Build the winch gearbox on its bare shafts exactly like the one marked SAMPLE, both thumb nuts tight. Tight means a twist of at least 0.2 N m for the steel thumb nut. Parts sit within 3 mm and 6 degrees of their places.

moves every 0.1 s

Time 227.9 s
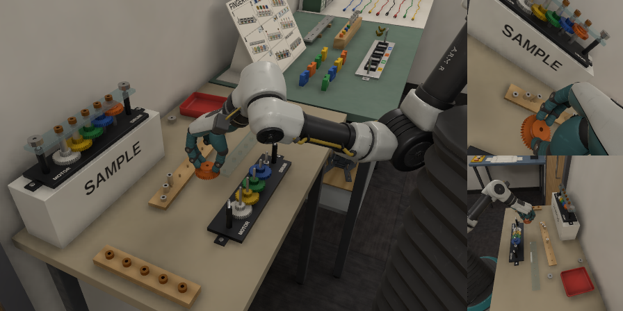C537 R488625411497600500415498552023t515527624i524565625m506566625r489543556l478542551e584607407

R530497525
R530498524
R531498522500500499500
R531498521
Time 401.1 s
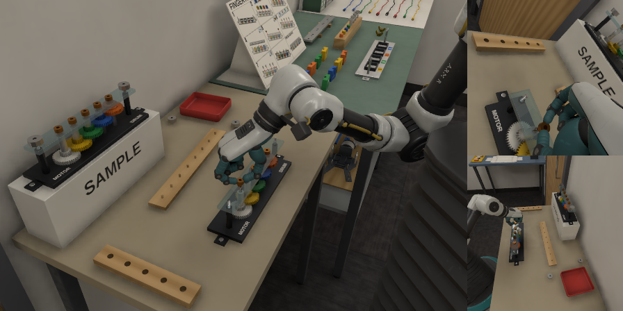C537 R504632404500600500402500480004t518533606i519559608m506545562r490542556l478542551e598618427

hold
R500499499
hold
R501500498
hold
R502500498
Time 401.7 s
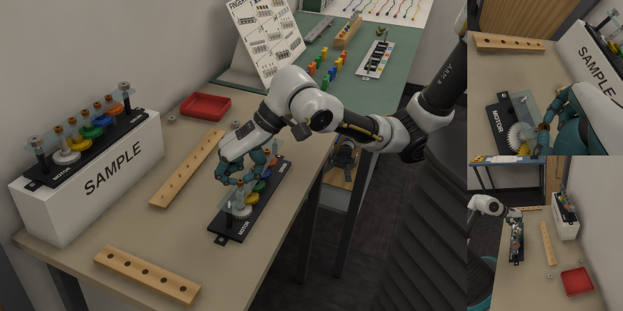C537 R504632404500600500402500480004t518533606i519559608m506545562r490542556l478542551e598618426

hold
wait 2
R501499499
R501500499
R500501499
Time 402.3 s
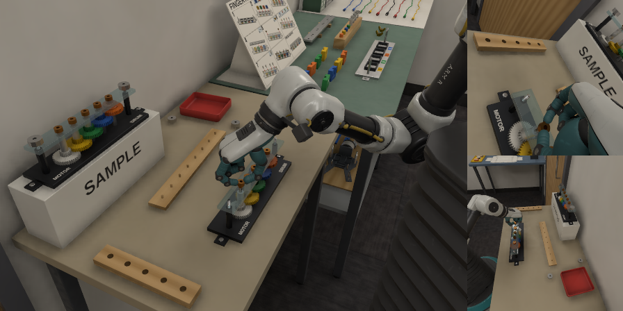C537 R505633404500600500402500480004t518533606i519559608m506545562r490542556l478542551e598618426

R500501499
R500501499
R500502499
R499502498
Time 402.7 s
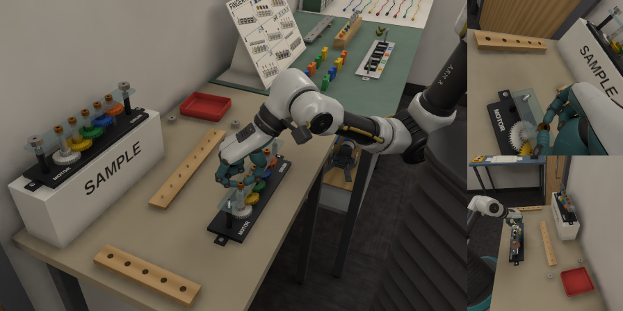C537 R505634404500600500402500480003t518533606i519559608m506545562r490542556l478542551e599618426

R500502498
R500502498
R500502499
R500501499
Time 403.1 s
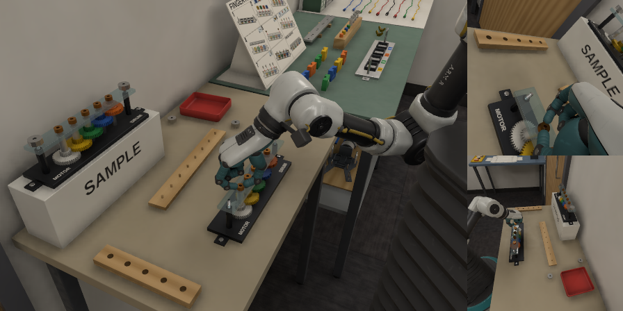C537 R505635403500600500402500480003t518533606i519559608m506545562r490542556l478542551e599618425

R500501499
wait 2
Ri501496499
Rt500501500i500499500
Rt500499500i500501500
Rt500496501i499503499
R500500499t500494501i500505499
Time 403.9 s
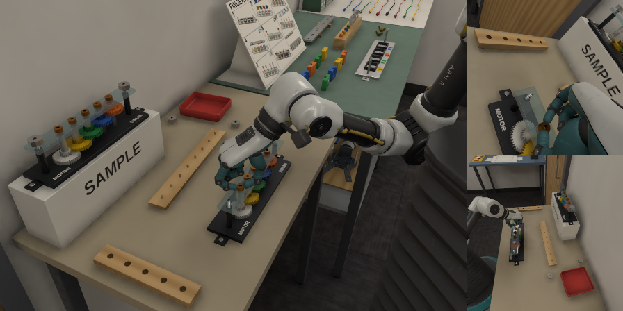C537 R505636403500600500402500480005t518532606i518560608m506545562r490542556l478542551e599618425

Rt500492501i499508500m500499505r500500503l500499502
Rt500496499i499506500m500498507r500499504l501498505
Rt500499499m500498508r500498507
Rm500500506l500499502
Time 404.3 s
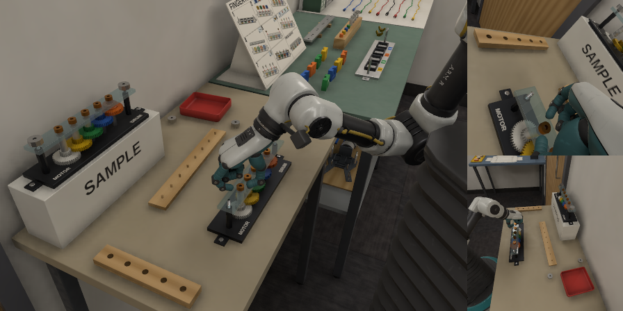C537 R504636403500600500402500480014t518526606i517567607m506543569r490541560l479540555e599618425

Rm500500505r500500503l500500502
Rr500500502
Rr500500502
Rr500500502l500500502
Rr500500502
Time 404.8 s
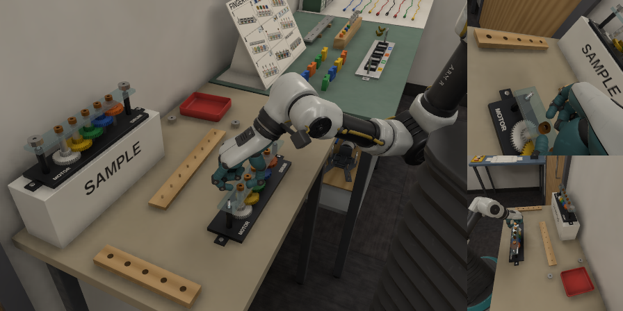C537 R504636403500600500402500480014t518527606i517567607m506543574r490540565l479539558e599618425

R501497499
R501490499l500500501e501491503
R501481499e501482502
R500473499e500475502
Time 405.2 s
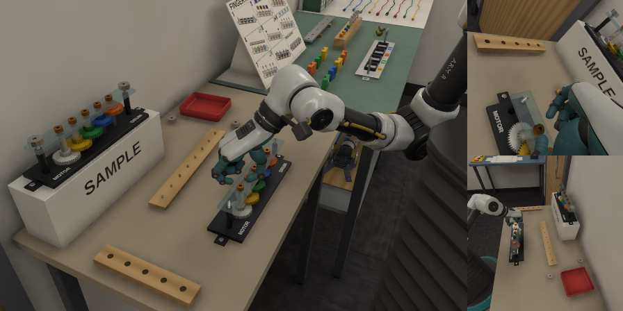C537 R505632403500600500402500480014t518527606i517567607m506543574r490540566l478539559e599615425

R500472499e499475502
R500475499e500476502
R500477499e501477502
R501479499e501477502
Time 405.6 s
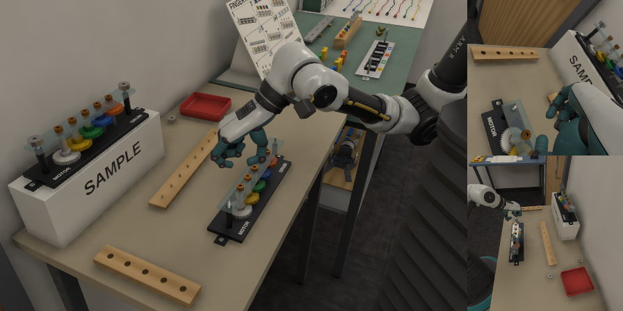C537 R505620403500600500402500480014t518527606i517567607m506543574r490540566l478539559e599605425

R501481499e502478502
R501486499e504480501
hold
hold
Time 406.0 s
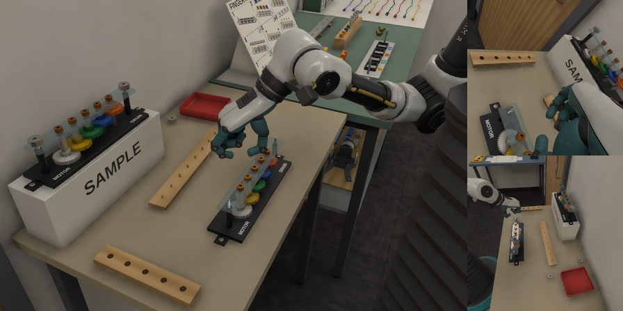C537 R505616403500600500402500480014t518527606i517567607m506543574r490540566l478539559e600597425

hold
hold
hold
hold
